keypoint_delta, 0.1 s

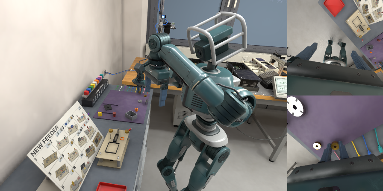R 6 788 1498, 1 100 0, -87 1 49, 24. L 61 348 634, 0 100 0, -42 0 91, 110. Base. Camera 824, 3 48 88, 100 -5 0

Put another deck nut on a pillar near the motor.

R497469488480501513520500488 L500500500 B500500500
